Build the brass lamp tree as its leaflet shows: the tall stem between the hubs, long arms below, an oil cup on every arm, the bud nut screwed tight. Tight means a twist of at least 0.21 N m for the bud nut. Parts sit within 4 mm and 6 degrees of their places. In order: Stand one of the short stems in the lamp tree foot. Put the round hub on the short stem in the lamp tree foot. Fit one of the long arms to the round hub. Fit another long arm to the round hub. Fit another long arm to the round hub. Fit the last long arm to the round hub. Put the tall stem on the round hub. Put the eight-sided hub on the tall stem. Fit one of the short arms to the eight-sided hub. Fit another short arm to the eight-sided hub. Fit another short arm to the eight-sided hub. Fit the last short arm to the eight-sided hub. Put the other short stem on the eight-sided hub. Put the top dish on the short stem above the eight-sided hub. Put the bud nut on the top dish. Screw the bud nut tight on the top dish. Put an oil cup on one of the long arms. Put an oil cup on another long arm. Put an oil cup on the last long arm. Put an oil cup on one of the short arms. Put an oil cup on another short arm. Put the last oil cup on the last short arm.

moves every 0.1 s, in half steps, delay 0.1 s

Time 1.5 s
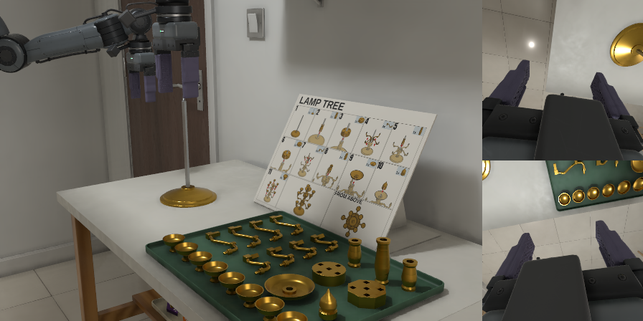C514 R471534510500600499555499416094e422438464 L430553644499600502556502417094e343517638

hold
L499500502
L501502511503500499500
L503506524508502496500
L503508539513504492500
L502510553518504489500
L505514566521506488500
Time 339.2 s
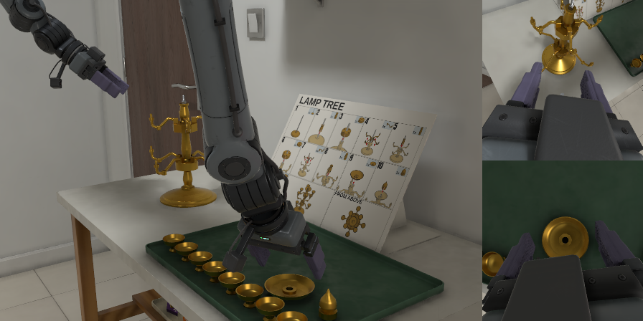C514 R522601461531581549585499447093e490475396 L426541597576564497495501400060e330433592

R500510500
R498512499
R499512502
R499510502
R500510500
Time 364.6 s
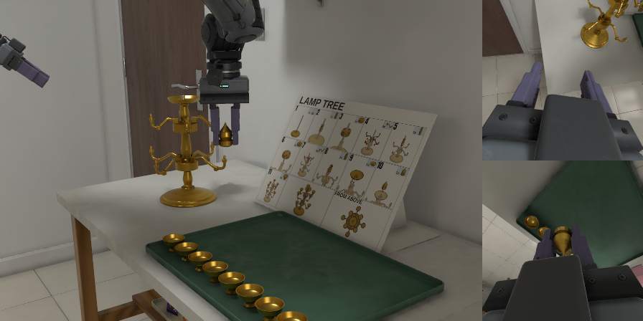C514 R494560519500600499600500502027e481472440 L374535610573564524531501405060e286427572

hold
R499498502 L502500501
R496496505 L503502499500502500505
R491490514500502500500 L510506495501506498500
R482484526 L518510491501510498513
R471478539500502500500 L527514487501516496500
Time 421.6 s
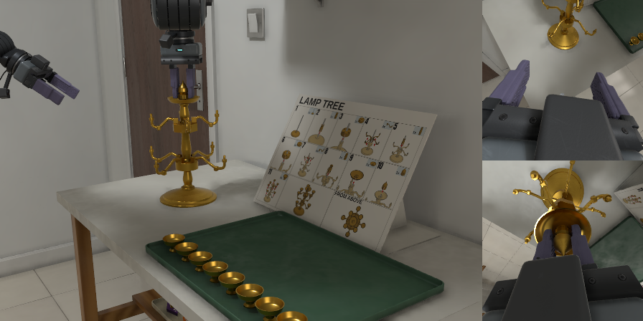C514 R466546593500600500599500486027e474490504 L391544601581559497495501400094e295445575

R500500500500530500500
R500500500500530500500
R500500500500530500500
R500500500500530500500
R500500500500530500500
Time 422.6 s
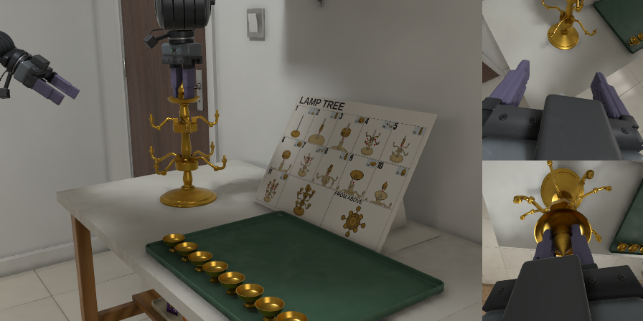C514 R466546593500600500573500432027e476490504 L391544601581559497495501400094e295445575

R500500500500530500500
R498500499499530502500
R500500500499530502500
R500500500500530500500
R500500500500526500500
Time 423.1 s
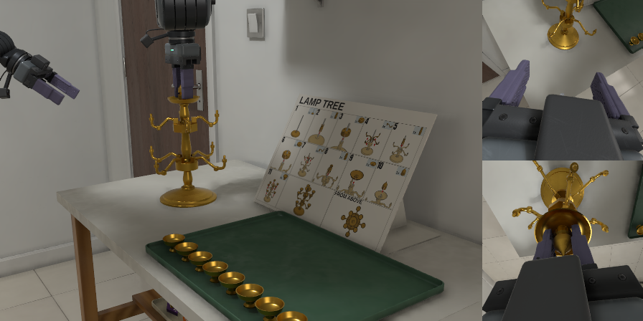C514 R465546592499600499550500414027e476490505 L391544601581559497495501400094e295445575

R500500500500514500500
hold
hold
R500500500500508500500
R500500500500536500500
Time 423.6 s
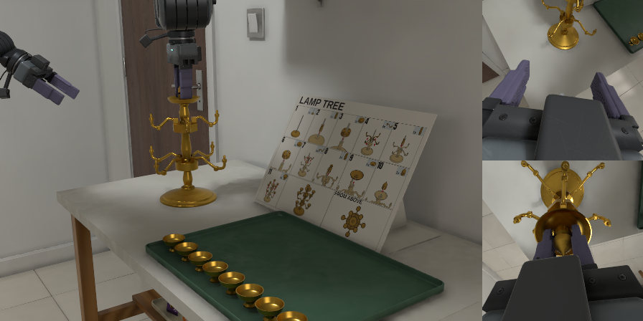C514 R465546592499600499541500409027e476490505 L391544601581559497495501400094e295445575

R500500500500560500500
R498500499500568500500
R498500499500570500500
R500500500500570500500
R500500500500570500500
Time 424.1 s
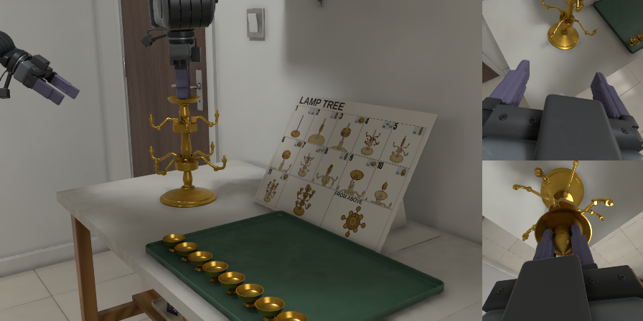C514 R464546592499600500484500401027e477490507 L391544601581559497495501400094e295445575

R500500500500570500500
R500500500499568502500
R500500500501568503500
R500500500500570500500
R500500500500568500500
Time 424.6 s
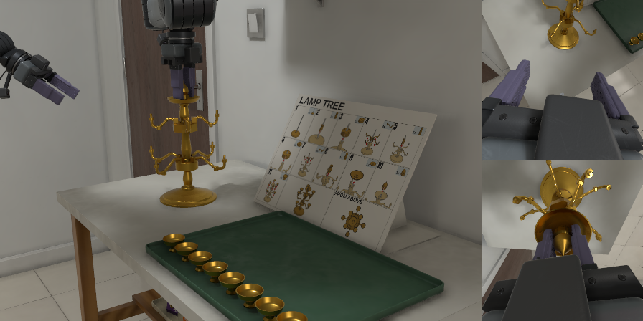C514 R463546593498600501425499433027e477489511 L391544601581559497495501400094e295445575

R500500500500568500500
R500500500500570500500
R500500500500570500500
R500500500500568500500
R500500500499568502500
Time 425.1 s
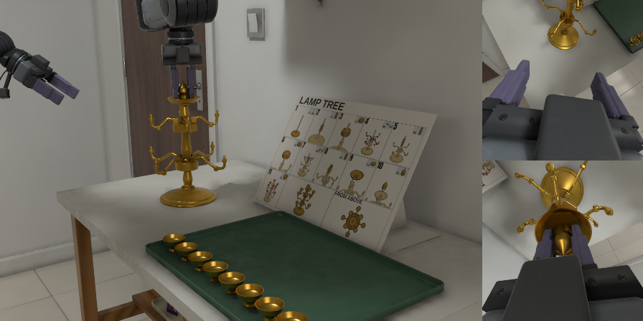C514 R463546594499600502400499495027e478488515 L391544601581559497495501400094e295445575

R500500500499570502500
R500500500500560500500
R500500500500532500500
R500500500500510500500
hold
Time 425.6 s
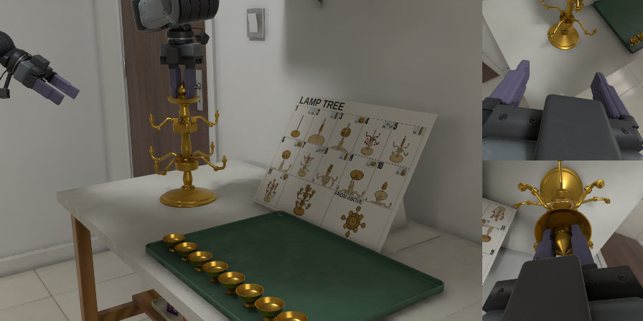C514 R463546594500600502409499542027e478487519 L391544601581559497495501400094e295445575

hold
R500500500500500500515
hold
hold
hold
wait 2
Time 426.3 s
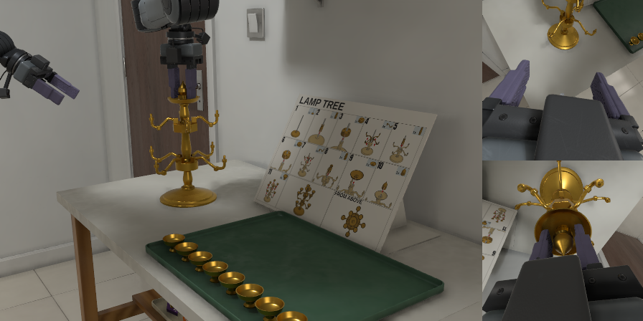C514 R463546594500600502410499543042e478487519 L391544601581559497495501400094e295445575

hold
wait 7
R500500500500492500500
R500500500500470500500
R500500500500448500500
R502500501500440500500
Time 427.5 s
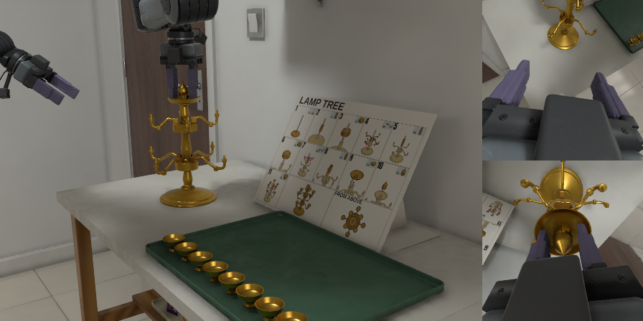C514 R463546594499600502402499522042e477488517 L391544601581559497495501400094e295445575

R502500501500440500500
R500500500501440498500
R499500502503442499500
R500500500502442501500
R498500499500440500500
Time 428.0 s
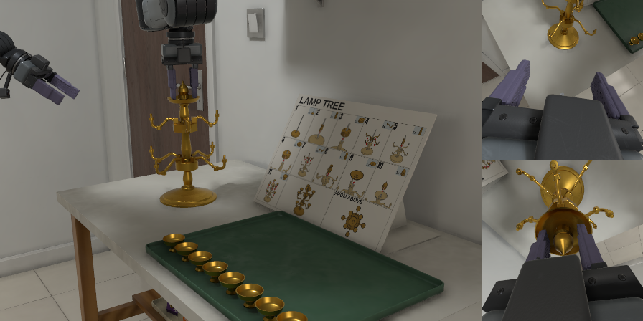C514 R463547593499600502405500470042e477489513 L391544601581559497495501400094e295445575

R500498500500440500500
R500500500500442500500
R500500500500442500500
R500500500500442500500
R502500501500440500500
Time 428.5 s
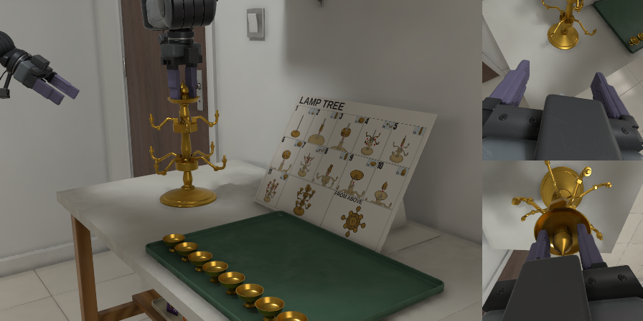C514 R463546593499600500441500419042e477490509 L391544601581559497495501400094e295445575

R501500498500440500500
R498500499500442500500
R500500500500442500500
R500500500500440500500
R500500500500440500500
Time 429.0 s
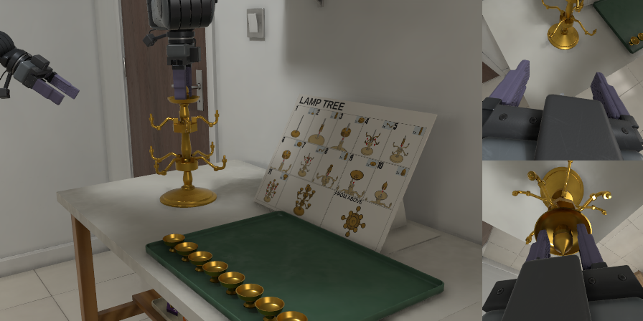C514 R464546592499600500490499401042e477490507 L391544601581559497495501400094e295445575

R500500500500442500500
R500500500502442501500
R502500501502442501500
R500500500500440500500
R500500500500440500500
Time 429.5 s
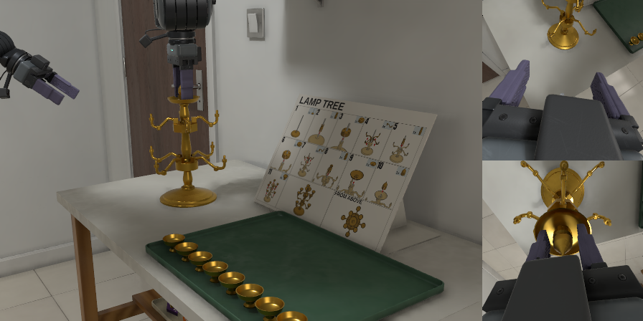C514 R465546592499600500551500414042e476490504 L391544601581559497495501400094e295445575

R498500499500442500500
R498500499500442500500
R499500502500442500500
R500500500500448500500
R500500500500472500500
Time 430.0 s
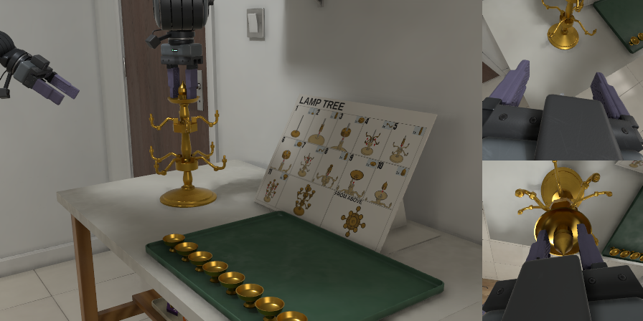C514 R466547593500600499587500450042e475490504 L391544601581559497495501400094e295445575

hold
R500498500500500500500
hold
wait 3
R500502500500500500496
hold
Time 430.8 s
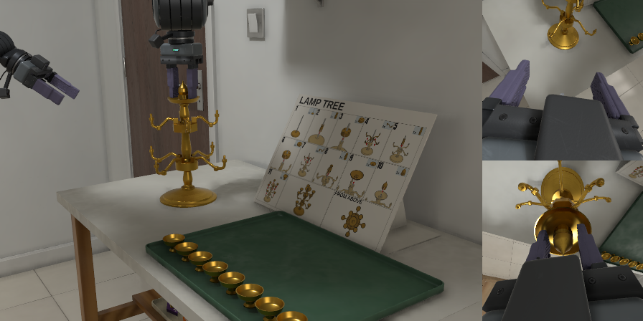C514 R466546593500600499590500457042e475490503 L391544601581559497495501400094e295445575

hold
R500498500500500500496
hold
R500500500500500500496
hold
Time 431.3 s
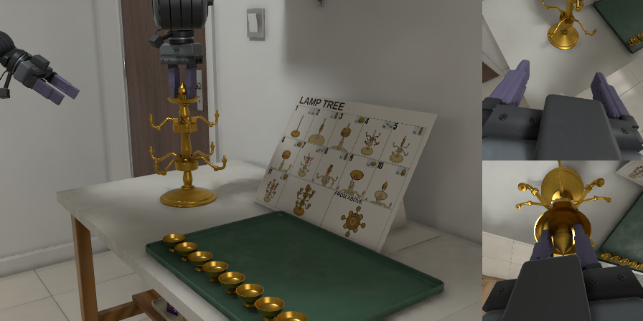C514 R466546593500600499590500457030e475490503 L391544601581559497495501400094e295445575

R500500500500500500496
hold
R500500500500500500496
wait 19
R499500502500510500500
R499500502500540500500
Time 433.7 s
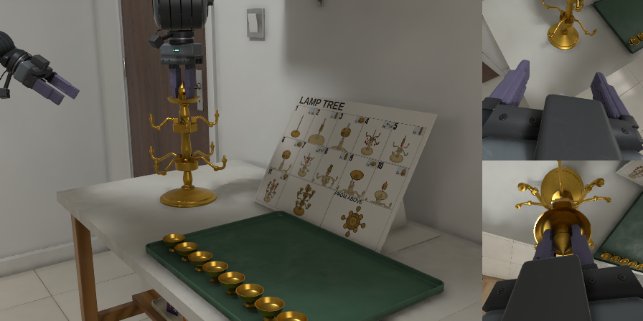C514 R466546593500600499590500456027e475490503 L391544601581559497495501400094e295445575

R499500502500566500500
R500500500500576500500
R500500500500578500500
R500500500500578500500
R500500500500576500500
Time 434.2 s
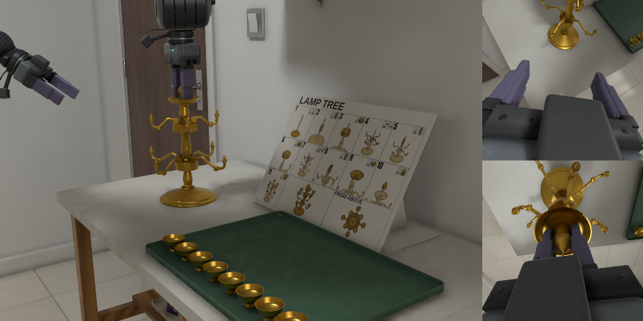C514 R465546592499600499545500411027e476490505 L391544601581559497495501400094e295445575

R500500500500576500500
R500500500500576500500
R500500500499576502500
R500500500499576502500
R500500500500576500500
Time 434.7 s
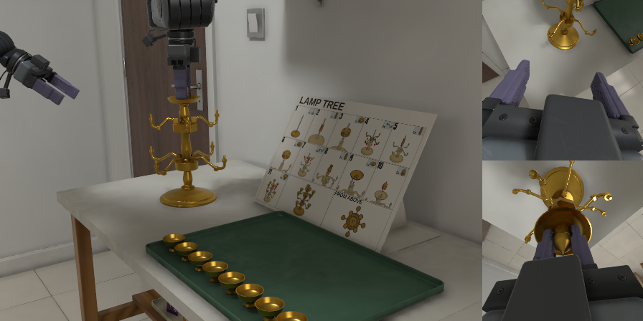C514 R464546592498600500480500402027e477490507 L391544601581559497495501400094e295445575

R500500500500576500500
R500500500500576500500
R500500500500576500500
R500500500500576500500
R500500500499576502500
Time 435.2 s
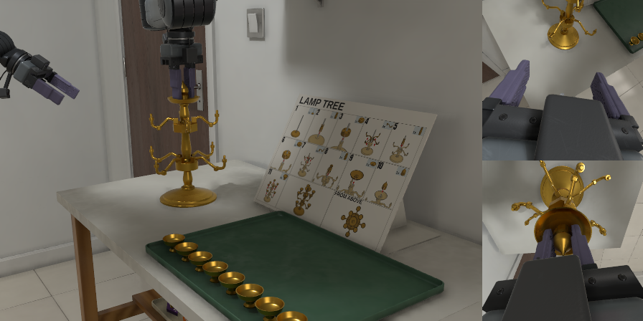C514 R463547593499600501419500442027e477489511 L391544601581559497495501400094e295445575

R500500500499578502500
R500500500500576500500
R500500500500576500500
R500500500499576502500
R500500500499566502500
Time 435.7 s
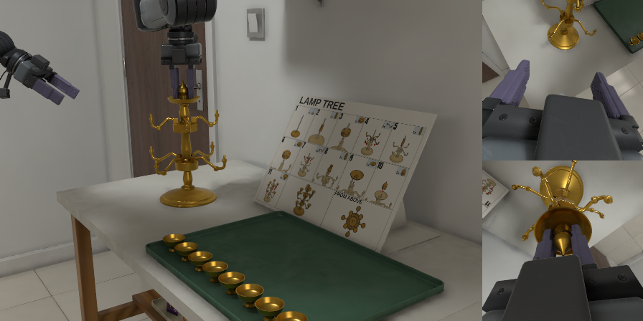C514 R463547594500600502402499520027e477488518 L391544601581559497495501400094e295445575

R500500500500538500500
hold
hold
R500500500500500500515
hold
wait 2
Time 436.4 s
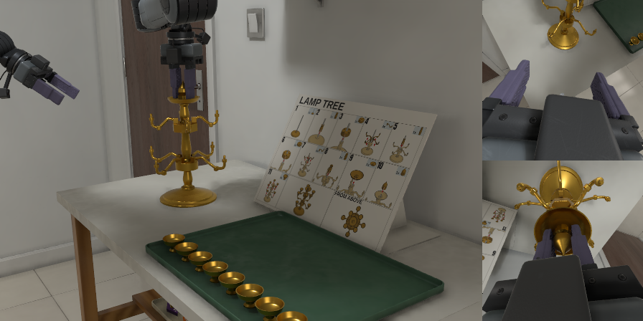C514 R463547595500600502410499543027e477487519 L391544601581559497495501400094e295445575

hold
hold
hold
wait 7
R500500500500492500500
R500500500500470500500
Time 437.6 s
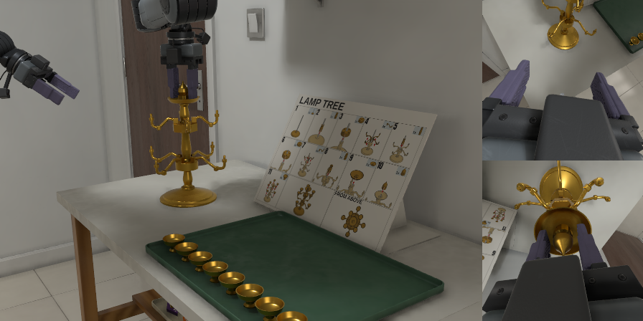C514 R463547595500600502409499541042e477487518 L391544601581559497495501400094e295445575

R500500500500448500500
R500500500500440500500
R501500498500440500500
R501500498500440500500
R500500500502442501500
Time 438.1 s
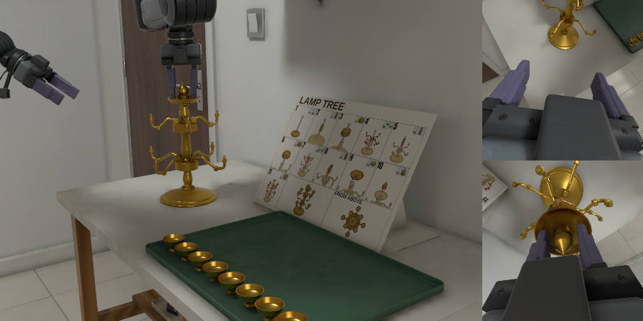C514 R463547594499600502401499487042e477489514 L391544601581559497495501400094e295445575

R500500500502442501500
R498500499501440498500
R502500501501440498500
R500500500500442500500
R500500500500442500500
